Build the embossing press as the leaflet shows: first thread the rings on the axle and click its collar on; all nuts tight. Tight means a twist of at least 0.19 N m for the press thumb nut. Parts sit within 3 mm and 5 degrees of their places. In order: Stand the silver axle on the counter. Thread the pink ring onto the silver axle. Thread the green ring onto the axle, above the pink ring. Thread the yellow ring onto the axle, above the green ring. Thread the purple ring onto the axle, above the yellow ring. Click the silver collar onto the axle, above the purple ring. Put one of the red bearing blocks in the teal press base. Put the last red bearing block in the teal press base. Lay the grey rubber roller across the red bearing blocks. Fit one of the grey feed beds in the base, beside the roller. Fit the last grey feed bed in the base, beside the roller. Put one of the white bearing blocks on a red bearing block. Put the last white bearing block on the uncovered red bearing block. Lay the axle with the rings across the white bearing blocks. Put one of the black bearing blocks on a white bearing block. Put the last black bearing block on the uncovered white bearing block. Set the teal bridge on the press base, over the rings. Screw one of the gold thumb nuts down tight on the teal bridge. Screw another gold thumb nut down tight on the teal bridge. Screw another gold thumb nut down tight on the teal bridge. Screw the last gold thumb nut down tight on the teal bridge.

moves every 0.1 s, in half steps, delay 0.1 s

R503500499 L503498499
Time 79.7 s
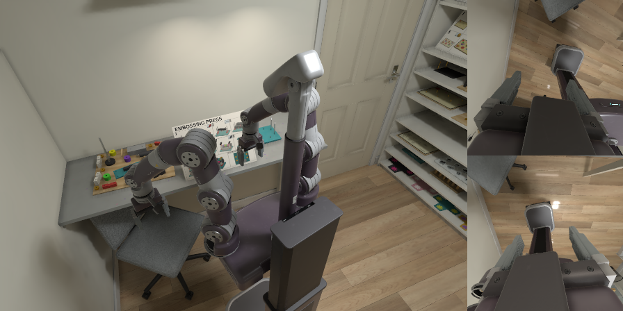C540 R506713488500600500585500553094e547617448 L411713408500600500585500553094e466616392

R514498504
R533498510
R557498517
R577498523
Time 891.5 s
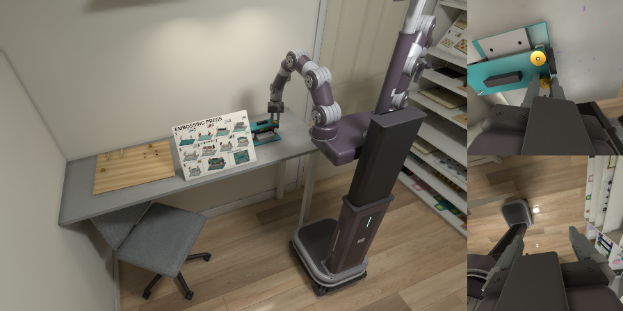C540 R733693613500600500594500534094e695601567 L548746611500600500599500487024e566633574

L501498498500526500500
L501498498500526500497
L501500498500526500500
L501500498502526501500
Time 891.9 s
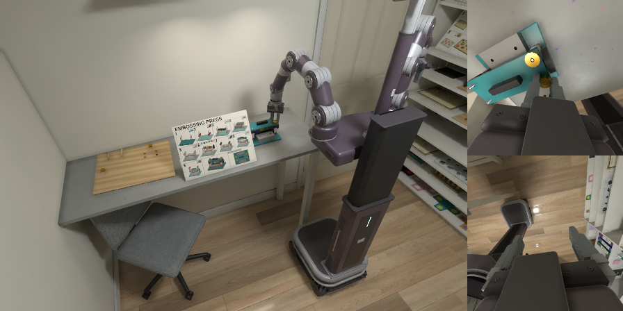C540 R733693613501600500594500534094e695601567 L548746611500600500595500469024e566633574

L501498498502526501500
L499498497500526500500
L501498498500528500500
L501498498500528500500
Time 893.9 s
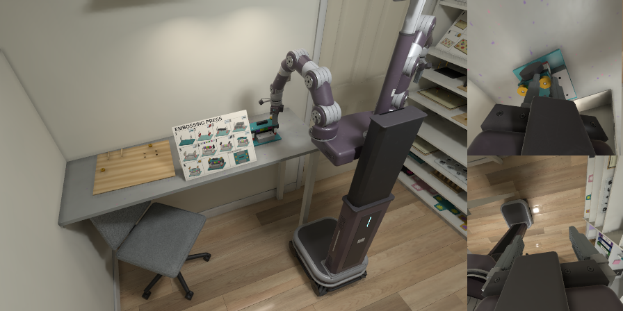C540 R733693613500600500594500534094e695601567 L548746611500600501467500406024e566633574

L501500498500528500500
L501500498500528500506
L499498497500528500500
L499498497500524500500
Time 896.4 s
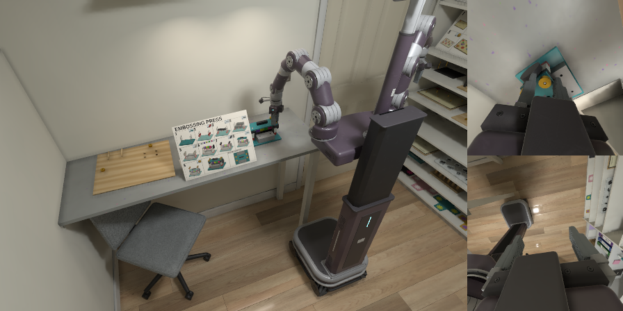C540 R733693613500600500594500534094e695601567 L548746611500600500466500406036e566633574

L501498498500440500500
L501500498500440500500
L499500496500440500500
L499498496502440501500
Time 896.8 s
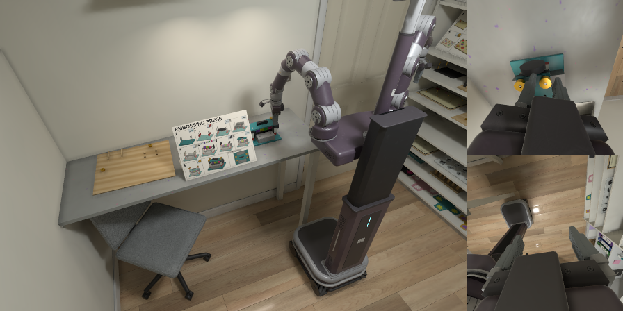C540 R733693613500600500594500534094e695601567 L548746611500600500511500401036e566633574

L499498497502440501500
L501498498500440500500
L501498498500440500500
L501498498500440500500
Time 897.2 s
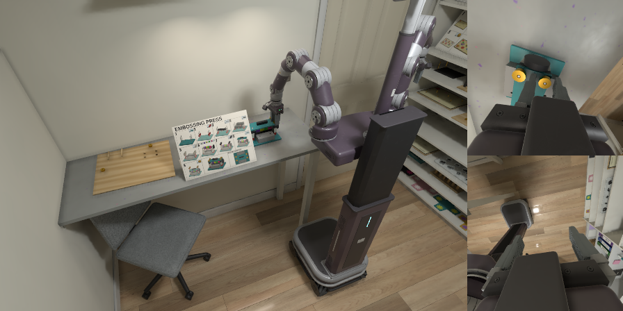C540 R733693613500600500594500533094e695601567 L548746611500600500555500416036e566633574

L499498497500440500500
L499498497500440500500
L499498497501440498500
L501498498501440498500
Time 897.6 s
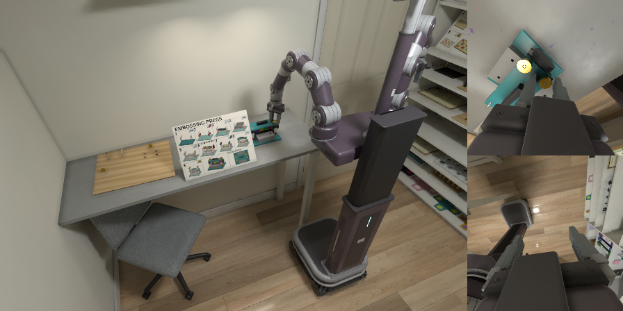C540 R733693613500600500594500534094e695601567 L548746611500600500587500450036e566633574

L501498498500440500500
L499500497500440500500
L499500497500440500500
L501498496500440500500
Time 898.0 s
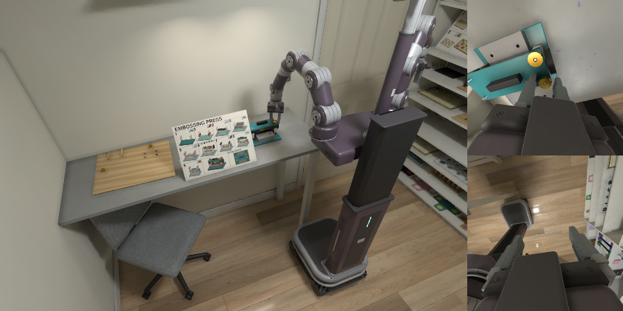C540 R733693613500600500594500534094e695601567 L548746611500600500600500494036e566633574

L501498496500442500500
L499498497500440500500
L499498497500440500500
L501498498500440500500
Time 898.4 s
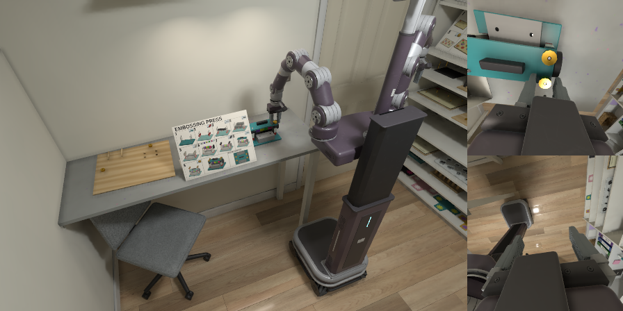C540 R733693613500600500594500534094e695601567 L548746611500600500592500540036e566633574

L501500498500440500500
L501500498502440501500
L499498497502448501500
L499498497501472498500
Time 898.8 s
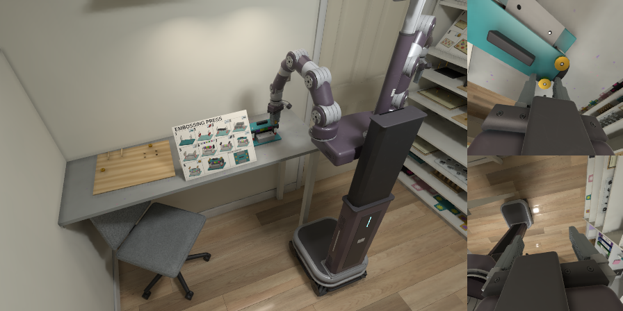C540 R733693613500600500594500534094e695601567 L548746611500600500565500576036e566633574

L501498498501492498500
hold
hold
L499498496
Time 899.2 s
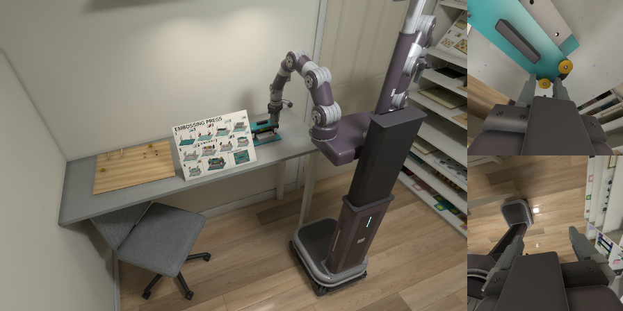C540 R733693613500600500594500534094e695601567 L548746611501600500559500581036e566633574

hold
hold
hold
L498498499500500500497
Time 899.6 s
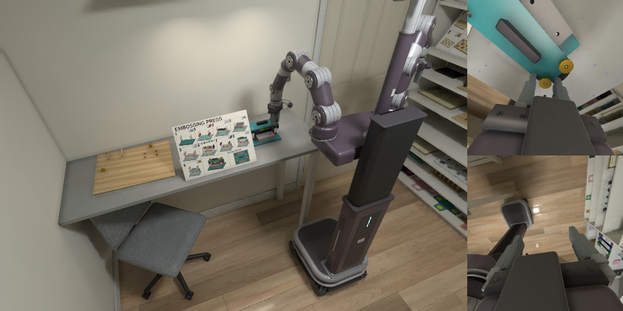C540 R733693613500600500594500534094e695601567 L548746611501600500559500581036e566633574

hold
L501498498500500500497
hold
L501498496500500500497
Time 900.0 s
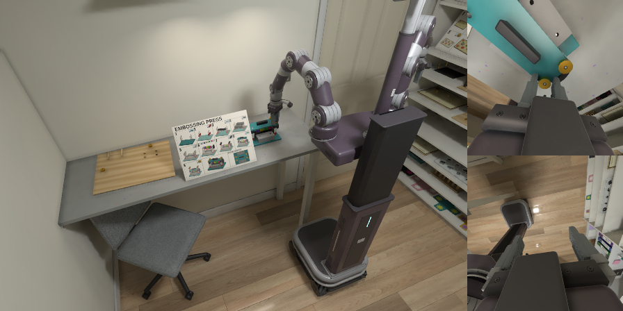C540 R733693613500600500594500534094e695601567 L548746611501600500559500581030e566633574

hold
L499500497500500500497
hold
L499500497500500500497
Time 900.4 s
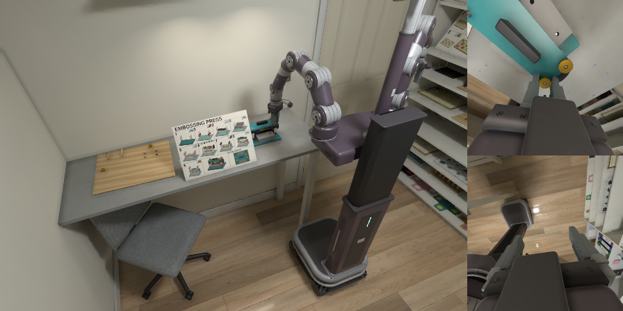C540 R733693613500600500594500534094e695601567 L548746611501600500559500581024e566633574

hold
L499500497500500500497
L499498497500500500497
L499498497500500500497
hold
L499498497502500501497
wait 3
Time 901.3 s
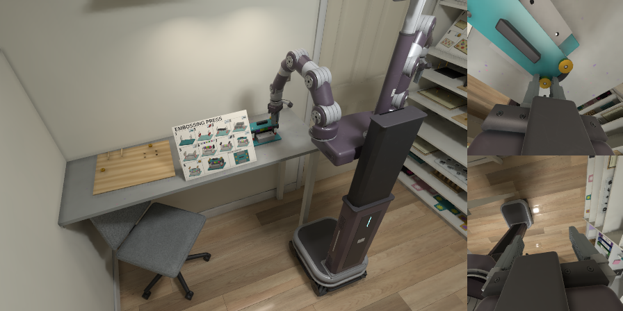C540 R733693613500600500594500534094e695601567 L548746611500600500559500581024e566633574

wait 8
L499498497500510500500
L499498497500540500500
L499498497500566500500
L501500496500576500500
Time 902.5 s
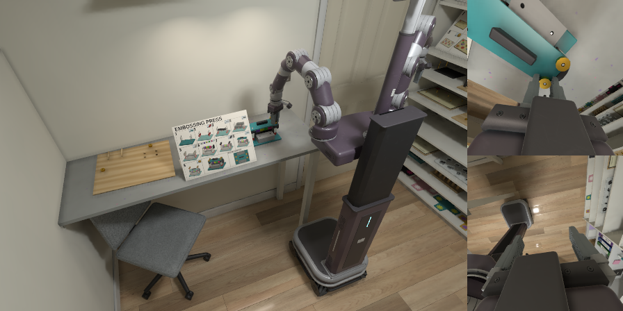C540 R733693613500600500594500534094e695601567 L548746611500600500579500562024e566633574

L501500496500578500497
L499500496500578500497
L499498497500578500500
L499498497500580500500
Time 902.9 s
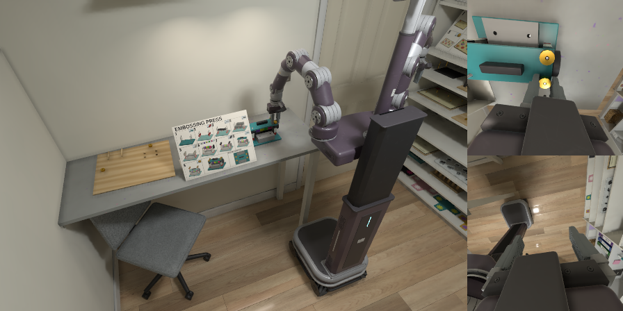C540 R733693613500600500594500534094e695601567 L548746611500600500600500507025e566633574

L501498498500578500500
L499498497500578500500
L499498497500578500500
L499500497500578500500
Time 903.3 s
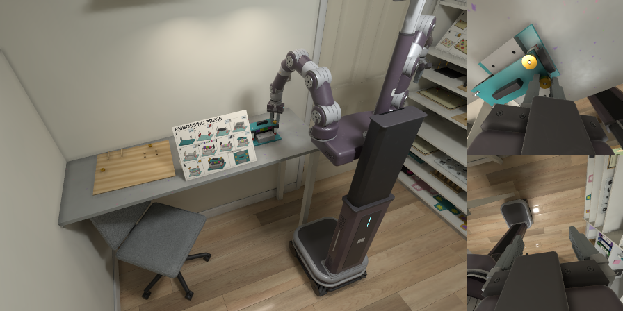C540 R733693613500600500594500534094e695601567 L548746611500600499586500449025e566633574

L501500498500572500500
L501498498502552501506
L499498497500534500500
L499498497500526500500
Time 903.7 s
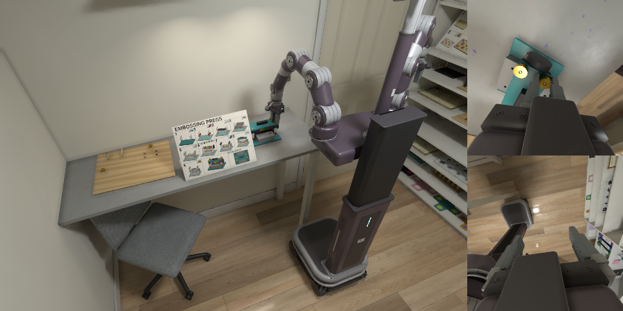C540 R733693613500600500594500534094e695601567 L548746611500600499558500419024e566633574

L499498497500526500506
L499498497500526500500
L501500498500526500500
L501500498502526501500
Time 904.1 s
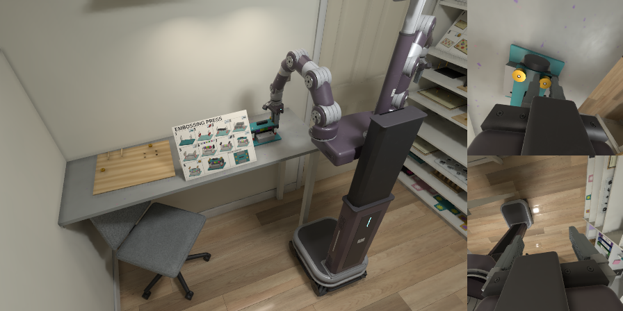C540 R733693613500600500594500534094e695601567 L548746611500600499542500409024e566633574

L501500498502528501500
L499498497500528500500
L499498497500526500500
L499498497500526500506
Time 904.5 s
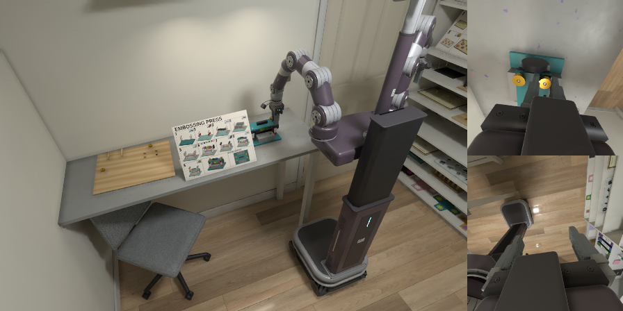C540 R733693613500600500594500534094e695601567 L548746611500600500523500403024e566633574

L501498498500528500500
L501498498500528500500
L499498497500526500500
L499498497501526498500
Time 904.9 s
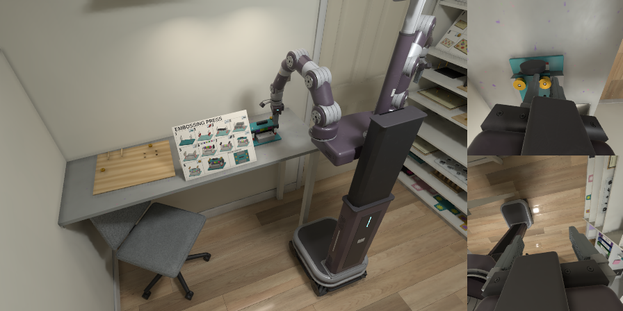C540 R733693613500600500594500534094e695601567 L548746611499600499502500400024e566633574

L501498498500526500500
L501498498502526501500
L501498498502532501500
L499500497500552500500
